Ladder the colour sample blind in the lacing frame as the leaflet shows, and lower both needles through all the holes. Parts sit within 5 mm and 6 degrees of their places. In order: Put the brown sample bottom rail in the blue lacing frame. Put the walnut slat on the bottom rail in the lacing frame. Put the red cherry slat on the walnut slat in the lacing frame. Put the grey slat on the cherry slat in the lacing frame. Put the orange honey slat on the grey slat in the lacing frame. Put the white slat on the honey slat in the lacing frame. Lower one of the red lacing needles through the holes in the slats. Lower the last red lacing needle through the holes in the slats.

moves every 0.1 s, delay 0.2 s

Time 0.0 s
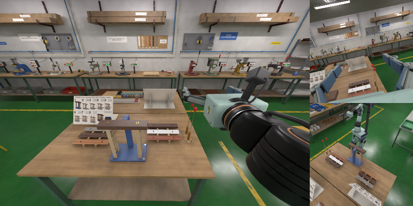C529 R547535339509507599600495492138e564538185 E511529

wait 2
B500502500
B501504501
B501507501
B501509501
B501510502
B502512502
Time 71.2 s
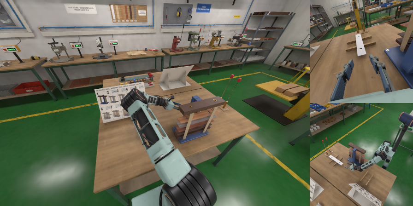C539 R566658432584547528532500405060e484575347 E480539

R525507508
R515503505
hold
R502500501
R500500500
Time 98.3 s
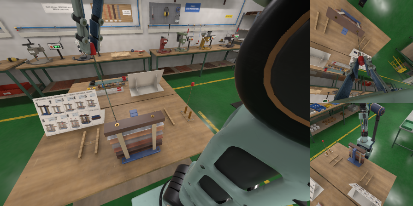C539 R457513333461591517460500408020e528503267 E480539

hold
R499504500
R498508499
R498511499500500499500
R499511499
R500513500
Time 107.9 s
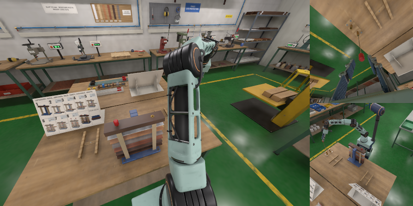C539 R576591429507591542402500518049e522526328 E480539

R501506502
hold
R500499500
R500499500500501500464
hold
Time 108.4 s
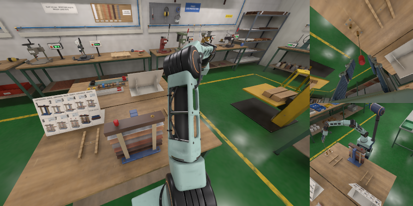C539 R577596431507591541402500518049e522528330 E480539

hold
hold
hold
R500500500
R500499500
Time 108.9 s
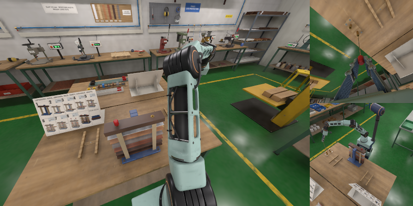C539 R577595431508591541402500518021e522528330 E480539

R500495500
R500490500
R501480500
R500472500
R500467499
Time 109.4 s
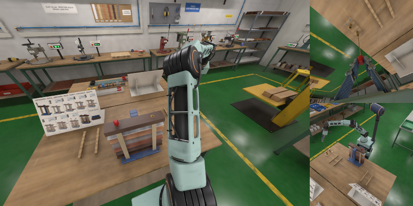C539 R576593431508591541402500518021e522528329 E480539

R500464500
R500466500
R500471500
R500479500
R500488500
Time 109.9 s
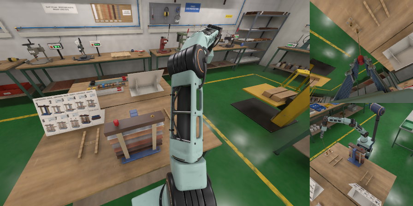C539 R577576431508591541402500519021e525527329 E480539

R500495501
R500498501
hold
hold
R500495499
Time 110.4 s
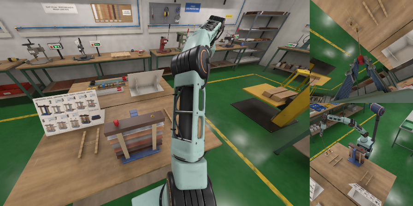C539 R577569431508591541402500519021e528527329 E480539

R499488498
R498479496
R495474494500499500500
R491475489500497500500
R487479483500495500500
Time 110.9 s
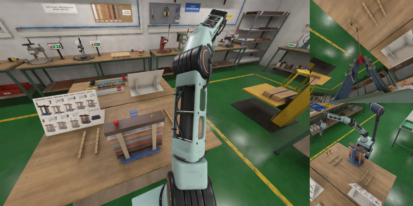C539 R576562430508591541402500518021e529527329 E480539

R481476475500493500500
R476471469500492500500e484478472
R473468465500491500500
R472469465499490500500
R473469464499490500500
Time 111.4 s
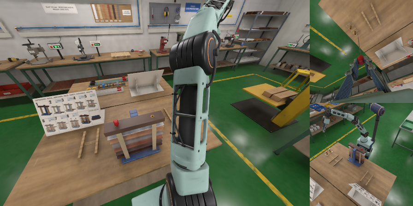C539 R566548418503590543400500507021e524519318 E480539

R473468464499491500500
R472468464499491500500
R471468464499490500500
R471469464499490501500
R470471464499490501500
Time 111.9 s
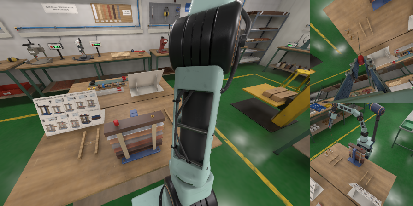C539 R551531398496590543401501489021e521509299 E480539

R468474463499489500500
R465477462499488500500
R464482461500488501500
R462487462500488501500
R461492462499488500500
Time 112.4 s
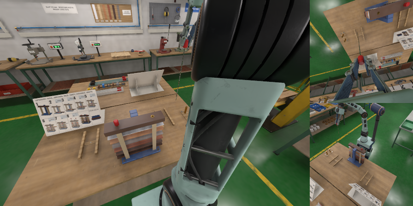C539 R533516378487590541405501468021e523504282 E480539

R459495462499487500500
R459498463499487501500
R460500464499487501500
R466500469499489500500
R471500475499491500500
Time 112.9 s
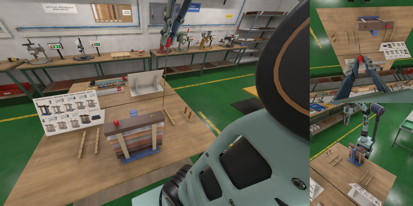C539 R509513355477590536416501445021e534504261 E480539

R480500483499494501500
R489500490499496501500e506502498
R495500496
hold
hold
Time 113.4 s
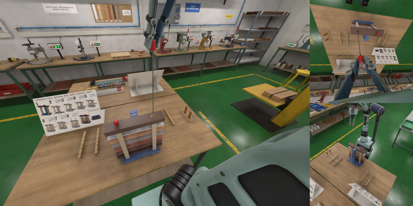C539 R500513347473591533423500437021e537505258 E480539

R500500500
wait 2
R499504500501500500500
R498508500
R498510499501500499500
R499512500
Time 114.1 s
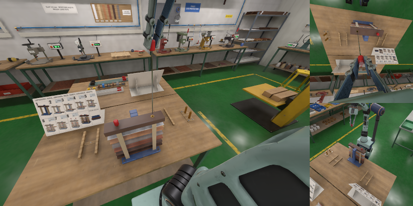C539 R499514347473591533423500437021e538505257 E480539

R499513500
R500513500
R500518500
R500525500
R500533500
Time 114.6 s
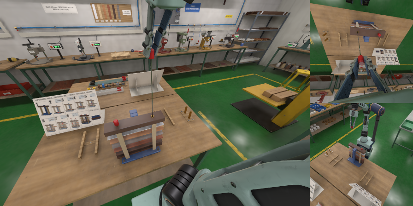C539 R498521347474591534423501437021e540506254 E480539

R501539500
R501543500
R500543500
R500542499
R501542499
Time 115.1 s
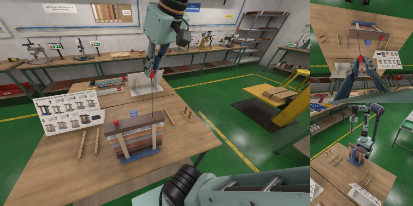C539 R498540347474590534423501437021e546508247 E480539

R501541499
R500540500e507503496
R500532500
R501522500
R501513499
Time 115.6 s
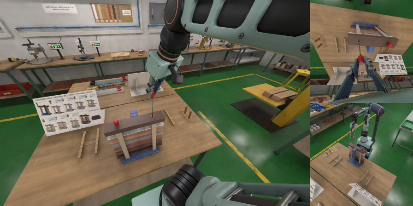C539 R498564347474590534423501437021e550511242 E480539

R500507500
R500502500
hold
hold
hold
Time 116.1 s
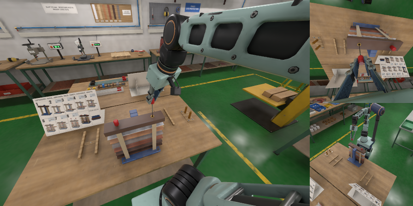C539 R498571346474590534423501437021e550511242 E480539

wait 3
R500504500
R500510500
R500518500
R500523500
R500524500
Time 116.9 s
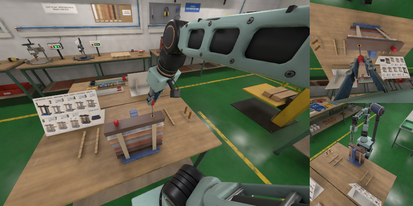C539 R498574346474590534423501437021e550511242 E480539

R500521500
R500519500
R500517500
R500516500
R500515500
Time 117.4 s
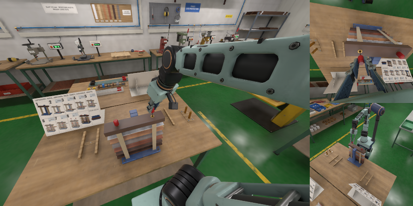C539 R498586346474591534423501437021e550511242 E480539

R500513500
R500511500
hold
hold
hold
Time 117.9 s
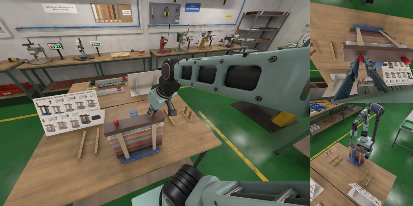C539 R498593346474590534423501437021e549510243 E480539

R500500500500500500527
hold
hold
hold
hold
hold
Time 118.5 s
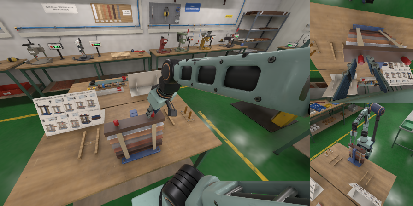C539 R498593346474591534423501437044e549510244 E480539

R500498500
R500493500
R501484499500500500522
R503473497
R506464492
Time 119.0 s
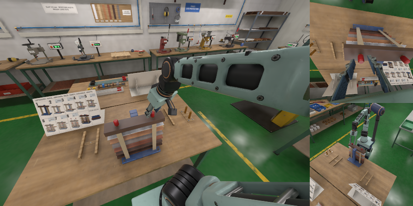C539 R498591346474591534423501437048e549510243 E480539

R511458485
R513458483
R512462485
R509473489
R506483492
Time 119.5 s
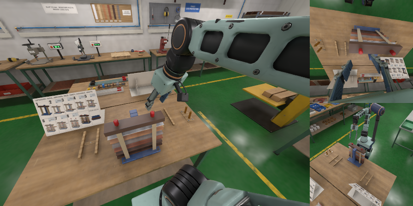C539 R503570340474590534423502437070e553514236 E480539

R503491496
hold
hold
hold
hold
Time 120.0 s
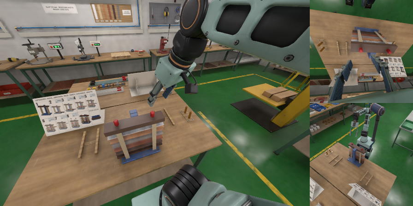C539 R506563337474590534423501437070e554516233 E480539

hold
hold
hold
hold
hold
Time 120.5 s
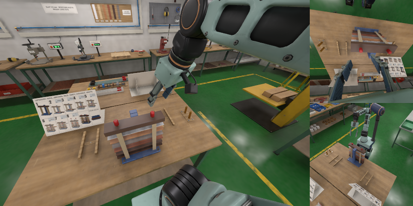C539 R506563337474590534423501437070e554516233 E480539

hold
hold
hold
hold
hold
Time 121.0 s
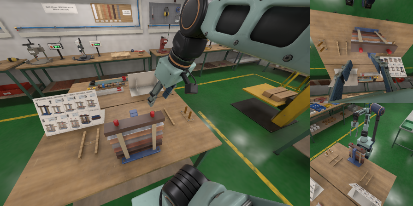C539 R506563337474590534423501437070e554516233 E480539

done
